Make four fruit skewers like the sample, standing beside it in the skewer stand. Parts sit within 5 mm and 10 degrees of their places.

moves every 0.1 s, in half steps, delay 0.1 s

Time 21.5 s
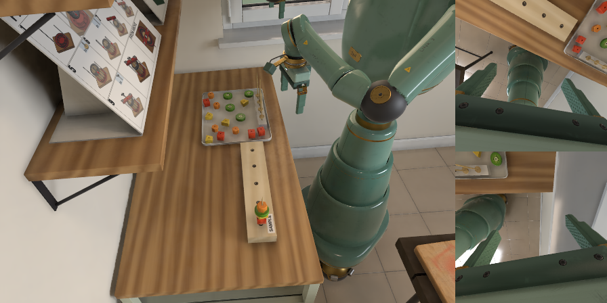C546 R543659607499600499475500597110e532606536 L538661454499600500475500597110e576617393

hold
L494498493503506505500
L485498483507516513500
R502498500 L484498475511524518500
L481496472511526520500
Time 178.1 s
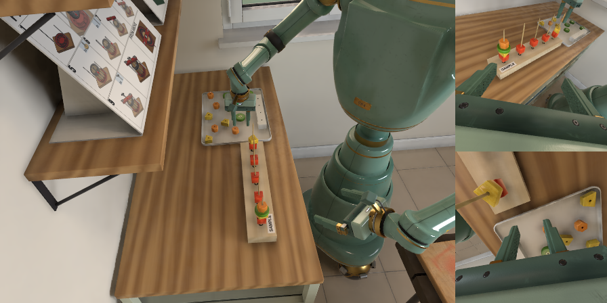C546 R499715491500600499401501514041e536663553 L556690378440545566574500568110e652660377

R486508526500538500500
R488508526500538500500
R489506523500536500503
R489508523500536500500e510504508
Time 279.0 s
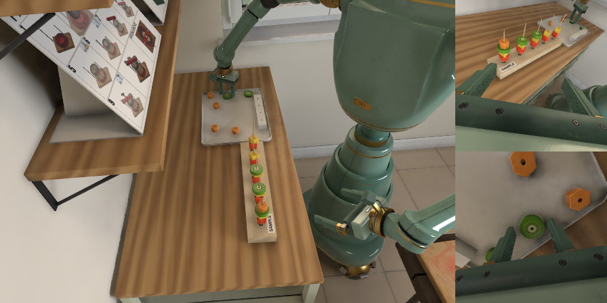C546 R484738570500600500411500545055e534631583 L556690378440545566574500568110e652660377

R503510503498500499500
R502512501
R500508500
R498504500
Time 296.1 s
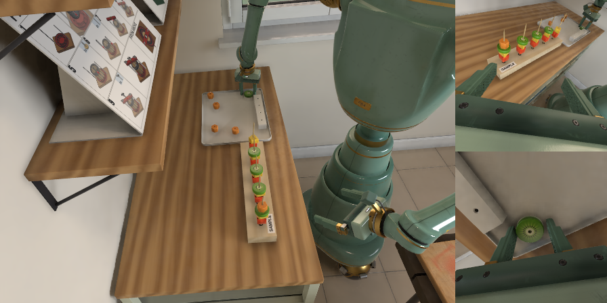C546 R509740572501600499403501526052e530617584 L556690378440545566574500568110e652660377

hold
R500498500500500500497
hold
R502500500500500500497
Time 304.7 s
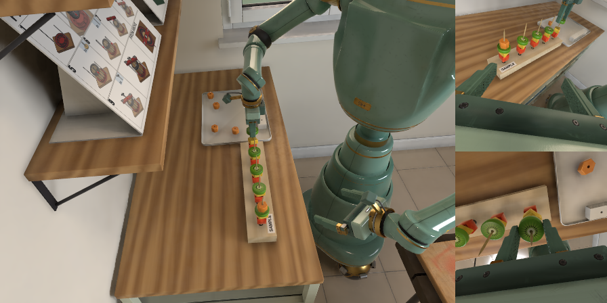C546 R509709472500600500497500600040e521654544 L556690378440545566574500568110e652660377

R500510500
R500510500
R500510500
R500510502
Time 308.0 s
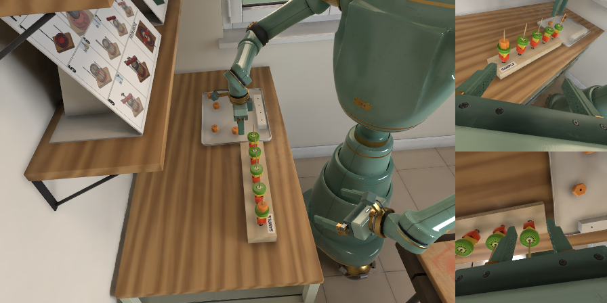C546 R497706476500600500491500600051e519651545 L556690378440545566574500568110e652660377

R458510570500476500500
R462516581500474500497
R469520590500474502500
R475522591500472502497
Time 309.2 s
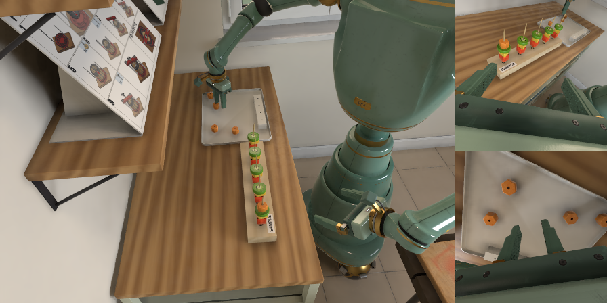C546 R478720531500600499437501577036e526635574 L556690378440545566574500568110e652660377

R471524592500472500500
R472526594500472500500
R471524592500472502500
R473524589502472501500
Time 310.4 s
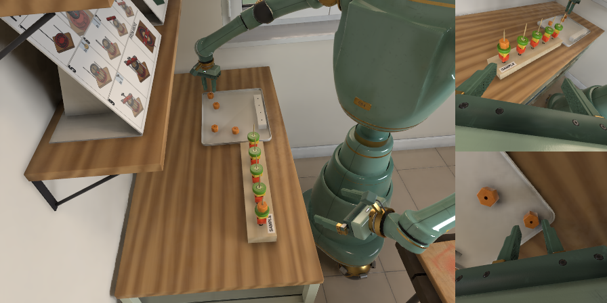C546 R465731571500600499410501544036e528641572 L556690378440545566574500568110e652660377

R502508500
R501518498
R500524498
R498526499500502502500
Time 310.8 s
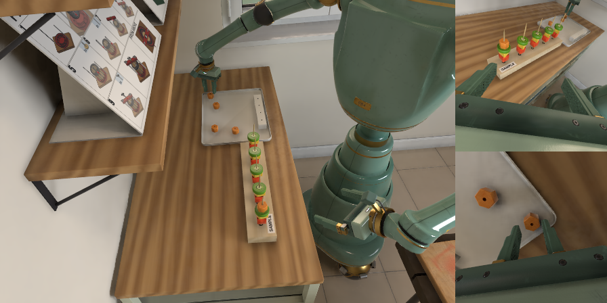C546 R465733571500600499410501544036e528642570 L556690378440545566574500568110e652660377

R498524499
R500520498
hold
R500502502
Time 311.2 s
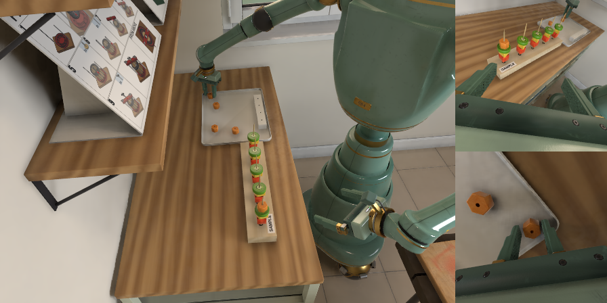C546 R464738570500600499410500545036e527646566 L556690378440545566574500568110e652660377

R500500502
R500500500500500500497
R500500500500500500496
hold
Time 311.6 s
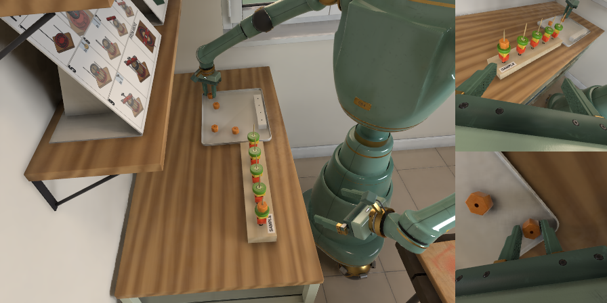C546 R464738571500600499410500544031e526646565 L556690378440545566574500568110e652660377

R502498500500500500497
hold
R500500502500500500497
hold
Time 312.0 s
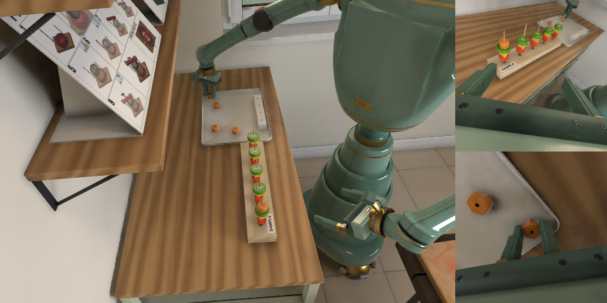C546 R464738571500600500410500544026e527646565 L556690378440545566574500568110e652660377

R500500500
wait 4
R500482500
R502462500
R504448491500502500500
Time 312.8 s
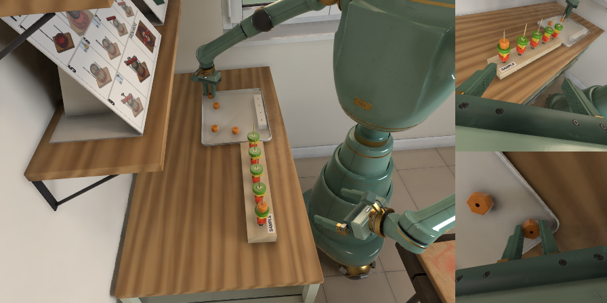C546 R464737571500600499410500545027e527645566 L556690378440545566574500568110e652660377

R506444476498506500500
R512450450498512499500
R519462427500518498500
R522466414500522498500
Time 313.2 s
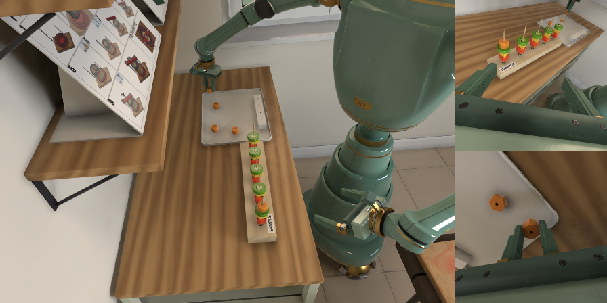C546 R466726565499600499413500549027e529636576 L556690378440545566574500568110e652660377

R525466411498522500500
R527464411498520500500
R527466411498520499500
R524464412500522498500
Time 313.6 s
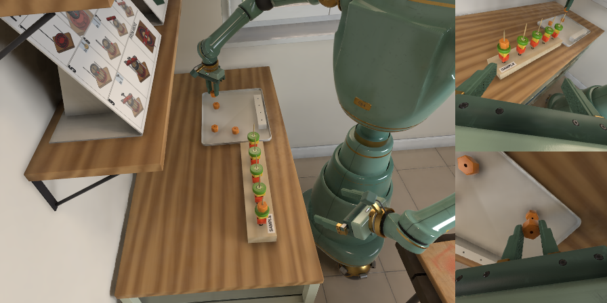C546 R471719547499600500421499562027e528630578 L556690378440545566574500568110e652660377

R523464410500522498500
R524464412498520500500
R524466414498520500500
R524464414500522498500
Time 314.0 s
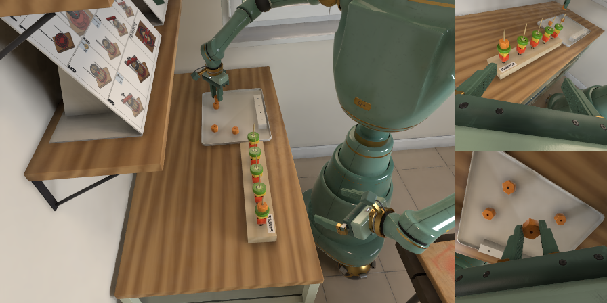C546 R476711528499600500432500573027e525631575 L556690378440545566574500568110e652660377

R522464414500522498500
R523464416500520500500
R525464418500520500500
R525464418498520499500
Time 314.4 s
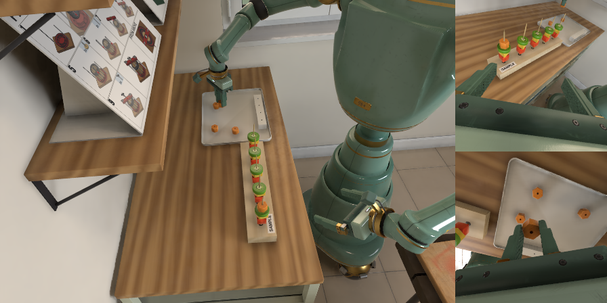C546 R481704509499600500444500583027e522636568 L556690378440545566574500568110e652660377

R524466416498520499500
R524470412500522500500
R523472410500522500500
R521478410500520500500
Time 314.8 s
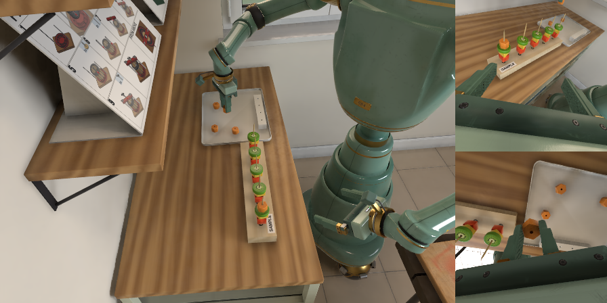C546 R486697491499600499458500591027e517641557 L556690378440545566574500568110e652660377

R520484413500520500500e483522424
R524490412498522499500
R525494411498522500500
R525494409500520500500
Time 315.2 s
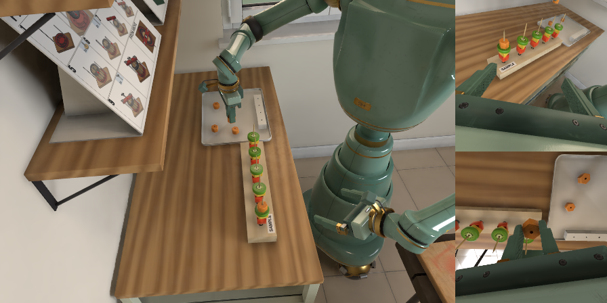C546 R491693471500600499473500596027e513645540 L556690378440545566574500568110e652660377

R525494409500520500500
R523494410498520500500
R524494412498520500500e508504416
R525492409498520500500
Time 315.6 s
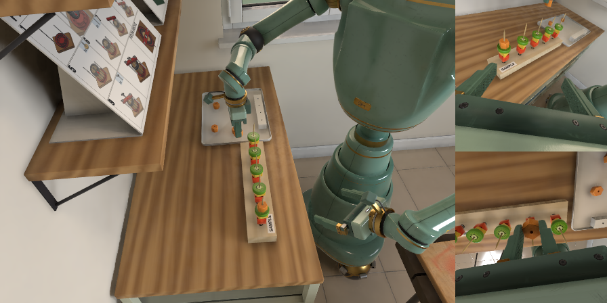C546 R496692452499600500488500599027e512646522 L556690378440545566574500568110e652660376

R527492409498520500500
R527496409498522500500
R526500413500520500500
R523500420499518502500
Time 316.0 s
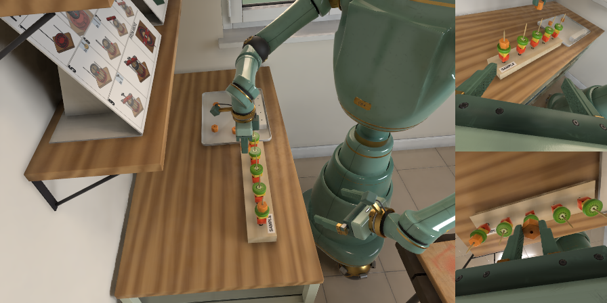C546 R502691432500600500504500600027e515645503 L556690378440545566574500568110e652660377

R521500427498516500500
R517502442498514500500
R512500456498510500500
R505500478
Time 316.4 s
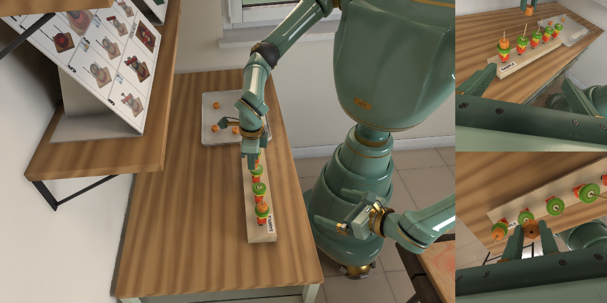C546 R506691416499600500516500599027e521641487 L556690378440545566574500568110e652660377

R501500494498502500500
R500500502
hold
hold
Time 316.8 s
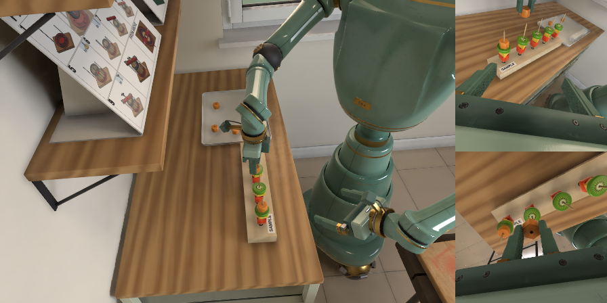C546 R507691413499600500519501598027e522641484 L556690378440545566574500568110e652660377

R504500501
R510502500
R512502499
R512502499
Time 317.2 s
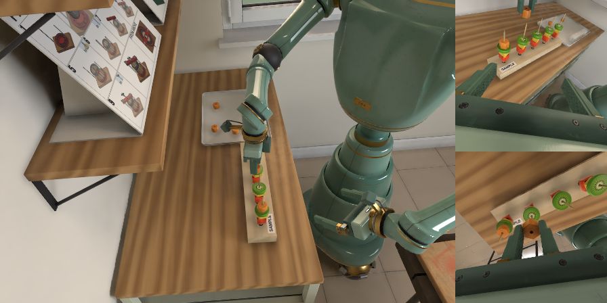C546 R508692413499600499519501598027e522641485 L556690378440545566574500568110e652660377

R511502501
R511504501
R509506502
R506508501
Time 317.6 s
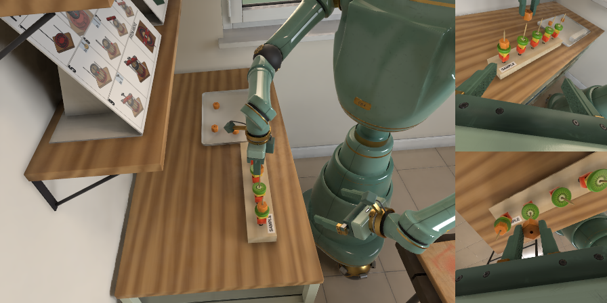C546 R510692413499600499519501598027e523642485 L556690378440545566574500568110e652660377

R502508500
R502508500
R502506500
R500506500
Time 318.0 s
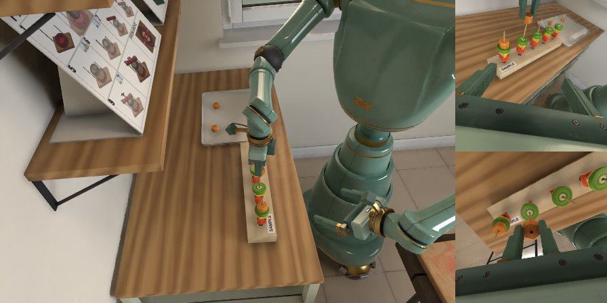C546 R511694413499600500519501598027e523643485 L556690378440545566574500568110e652660377

R500506500
R500508502
R500510502
R500510502
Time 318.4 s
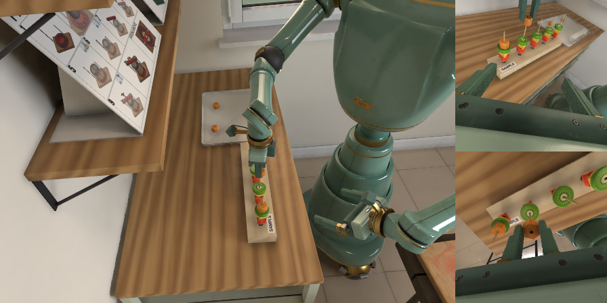C546 R511696413499600499519501598027e524644485 L556690378440545566574500568110e652660377

R500510500
R500512500
R500512498
R500510498
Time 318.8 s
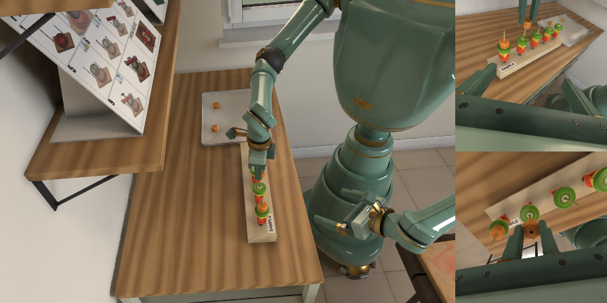C546 R511699413499600499519501598027e524644485 L556690378440545566574500568110e652660377

R500508498
R499508496
R499510496
R497510497
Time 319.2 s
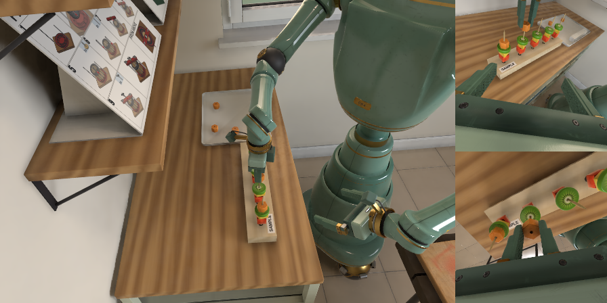C546 R511701412499600500519501598027e525645484 L556690378440545566574500568110e652660377

R498508499
R500508498
R501510498
R500510500
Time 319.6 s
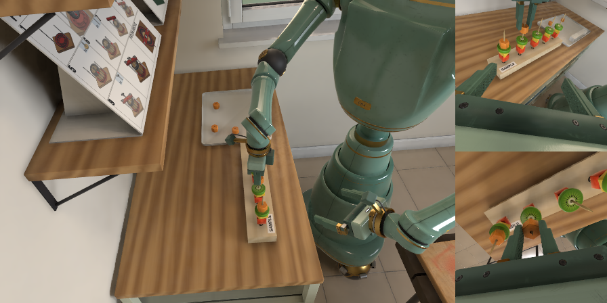C546 R510703412499600499519501598027e526645483 L556690378440545566574500568110e652660377

R500510500
R500510500
R500510500
R500510500
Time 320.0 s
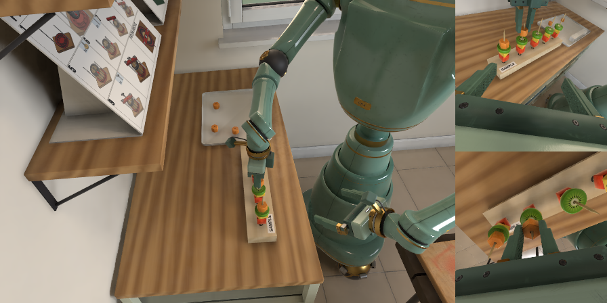C546 R510706411499600499519501598027e527645482 L556690378440545566574500568110e652660377

R500510500
R500510502
R500510502
R500508500
